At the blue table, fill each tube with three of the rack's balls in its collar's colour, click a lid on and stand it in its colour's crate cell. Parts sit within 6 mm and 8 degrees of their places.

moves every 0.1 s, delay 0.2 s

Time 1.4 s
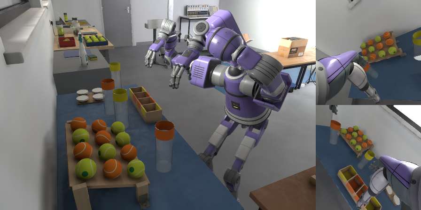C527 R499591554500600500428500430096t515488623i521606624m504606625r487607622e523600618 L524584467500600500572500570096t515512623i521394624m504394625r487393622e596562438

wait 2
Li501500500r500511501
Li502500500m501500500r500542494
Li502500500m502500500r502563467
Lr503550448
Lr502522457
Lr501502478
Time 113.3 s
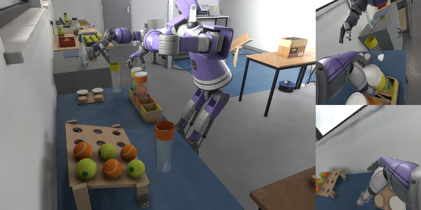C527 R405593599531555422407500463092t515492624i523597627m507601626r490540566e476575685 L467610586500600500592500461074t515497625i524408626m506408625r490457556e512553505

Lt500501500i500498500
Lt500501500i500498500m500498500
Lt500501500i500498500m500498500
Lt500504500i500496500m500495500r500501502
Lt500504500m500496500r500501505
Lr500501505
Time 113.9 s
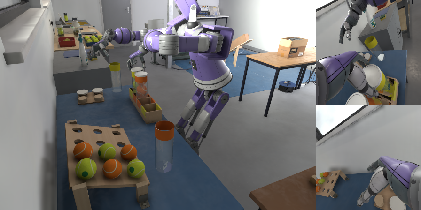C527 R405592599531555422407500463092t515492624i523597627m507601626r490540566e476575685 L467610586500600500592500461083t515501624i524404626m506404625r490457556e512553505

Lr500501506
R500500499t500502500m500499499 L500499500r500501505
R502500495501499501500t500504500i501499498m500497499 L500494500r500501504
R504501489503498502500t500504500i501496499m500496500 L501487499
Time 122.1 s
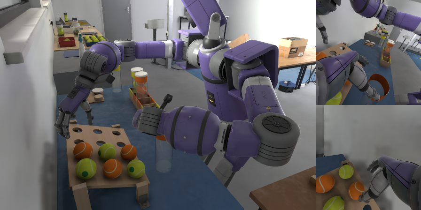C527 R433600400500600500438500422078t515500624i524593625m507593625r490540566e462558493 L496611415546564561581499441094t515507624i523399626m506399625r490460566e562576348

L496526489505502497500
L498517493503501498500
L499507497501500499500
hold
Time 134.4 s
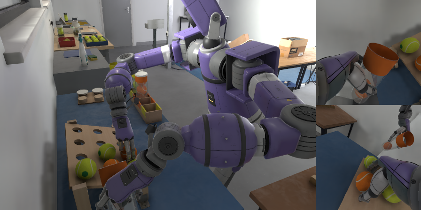C527 R470639417500600500531500405078t515500625i524593626m506594626r490540566e462581512 L476618342493599514589500545067t515494624i524412626m507412625r490457555e576565345

R500500500 Lt502469496
Rt500501500m500498500 Lt502470497i499514500
Rt500507500i500494500m500492500 Lt502472497i499513500m499515498
Rt500511500i500490500m500488500
Rt500510500i500490500m500495500
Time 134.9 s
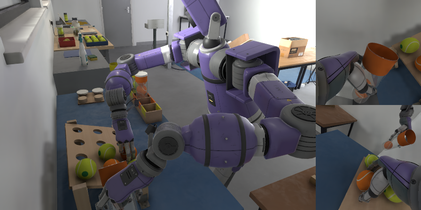C527 R470640417500600500531500405077t515501625i524593626m506592626r490540566e462581512 L476618342493599514589500545067t514494624i524412625m507412625r490457555e576565345

Rt500503500i500497500 Lt502470496
Rt500504500m500497499 Lm500516497
Rt501517498i499493499m500490498r500501498
Rt502529496i498486499m500484497r500500497
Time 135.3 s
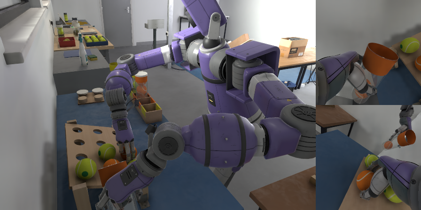C527 R470640417500600500531500405062t515508625i524585626m506586626r490540566e462581512 L476618342493599514589500545067t515494624i524412625m506411625r490457555e576565345

R500499500t502532494i498485499m500484497r500500497
R500493500t502533493i499482498m500482496r500500497
R500485500t502530494i499484498m500483497r500500497e497489501
R501472500t501524496i499487499m500486498r500500497e496482501
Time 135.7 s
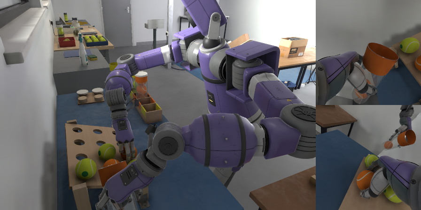C527 R470640417500600500531500405056t515512624i523584626m506583625r490540563e462581512 L476618342493599514589500545067t515494624i524412625m506412625r490457555e576565345

R504461498500501500500t501518497i499491499m500489498r500500497e495479501
R511459494499506498500t500513499i499494500m500492499r500501497e496480499
R520465490498511496500t500509499i500496500m500494499r500501497e497483497
R528471486498514495500t500507500i500497500m500495500
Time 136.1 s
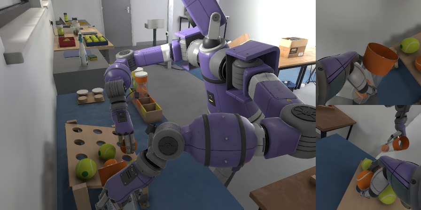C527 R471627417500600500530500405056t515511624i524583625m506582625r490541559e461573513 L476618342493599514589500545067t515494624i524412625m506412625r490457555e576566345

R534478483498517493500t500507500i500497500m500496500r500501499
R534481482497518493500t500510499m500495499
R534482481497518493500t501516498i499494499m500492498
R528482481497518493500t501521497i499491499m500490497r499501500 Lt503470497i498514500
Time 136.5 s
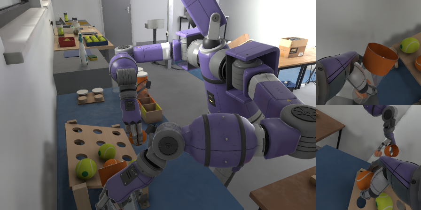C527 R484615410508600496508495400059t515509625i524583626m506582626r490542556e460568508 L476618342493599514589500545067t515494624i524412625m506412625r490457555e576566345

R522482481497518493500m500489498
R514482480497518493500t501518498m500490498
R507484479498518493500t500516499i499493500m500491499r500500499 Lt502468495i499515499
R498484479498518493500t500514499i499494500m500492499 Lt501466495i499516499m500517497
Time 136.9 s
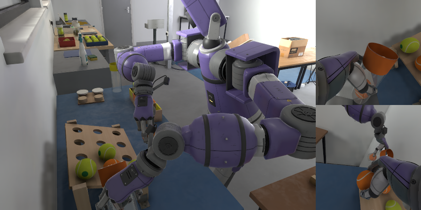C527 R495607402515598488481491402057t515511624i524583625m506582625r489543556e461567499 L476618342493599514589500545067t516494625i523412626m506412625r490457555e576566345

R491485478497518494500t500513499i499495500m500493499 Lt501465494
R482484477497519494500t501512499e504494484
R477486477497518494500e504494486
R471485476497517494500e504495486 Lt501466495
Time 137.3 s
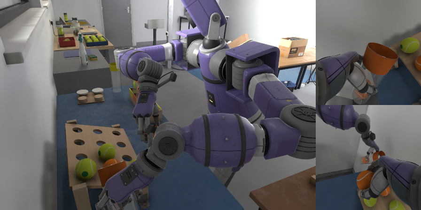C527 R493601392521596480454491411057t515510624i524583625m506582625r489543555e463566491 L476618342493599514589500545067t516494625i523412626m506412625r490457555e576566345

R466486476497518494500e505496485 Lt500467495
R465486476497519494500t500514499e506495483 Lt500468495i499515499m500516497
R467486476497518494500e507494482 Lt500469496
R467487476497518494500 Lt501470496i499514500
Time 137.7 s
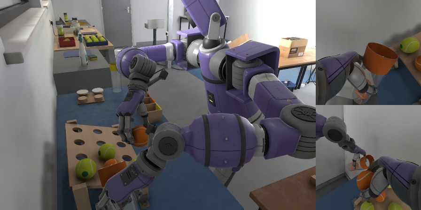C527 R480594381523593471432494427058t515510624i524583625m506582625r489543555e465564485 L476618342493599514589500545067t516494625i523412626m506412625r490457555e576565345

R470489476497517494500 Li499513500m500515498
R477496477498515495500 Lt501471497
R486504479498511497500e510493480
R496511479499506499500e510489483
